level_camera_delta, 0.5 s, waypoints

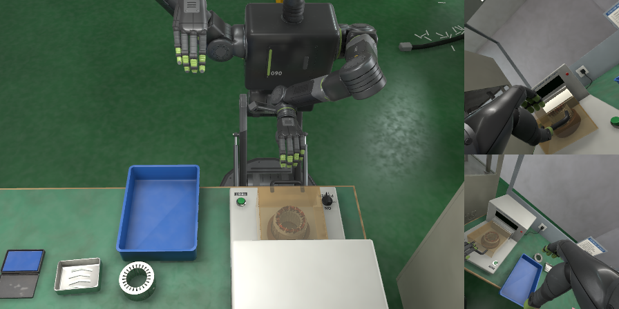R -72 680 867, 0 100 0, 1 0 -100, 96, tips 15 -12 123, 21 106 124, 4 106 125, -13 107 122, -28 104 102. L 161 1047 818, 1 68 -73, -1 73 68, 44, tips 15 -17 125, 21 -76 126, 4 -76 126, -12 -78 122, -28 -76 109. Camera 1178, 1 78 63, 100 -1 0

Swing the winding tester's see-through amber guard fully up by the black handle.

R500500500 L498506503500500500490t500497499i500503499m500504499r500505500l500501500
